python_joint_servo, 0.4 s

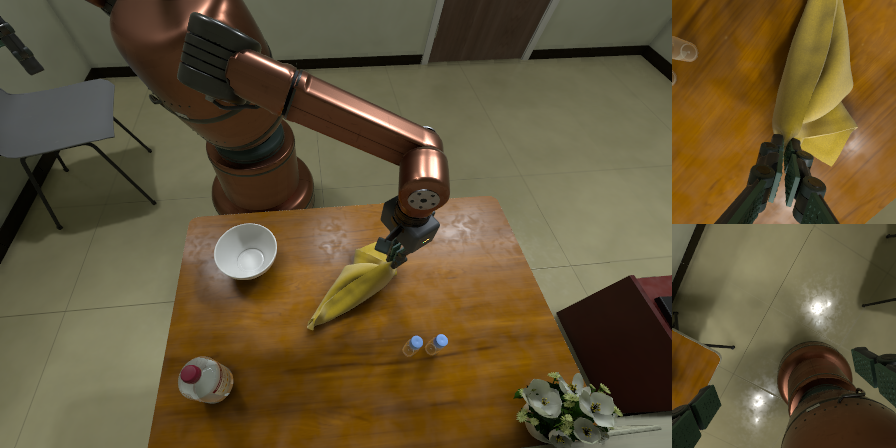R joints 153 39 -91 74 -45 100 -112, 504 81 391, 0 0 -100, 0 -100 0, 138. L joints 140 75 101 83 54 69 41, 247 849 102, 0 1 -100, -30 -95 -1, 4. Torso joints 121. Camera 586 941 739, -43 -33 -84, -63 77 1
right.servo_j([2.668, 0.684, -1.586, 1.288, -0.781, 1.747, -1.957])
right.gripper.move(0.138)
left.servo_j([2.451, 1.309, 1.764, 1.453, 0.946, 1.196, 0.722])
left.gripper.move(0.004)
torso.move(0.121)

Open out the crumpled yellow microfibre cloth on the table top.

right.servo_j([2.668, 0.683, -1.587, 1.286, -0.781, 1.749, -1.957])
left.servo_j([2.417, 1.472, 1.893, 1.188, 0.881, 1.139, 0.577])
left.gripper.move(0.000)
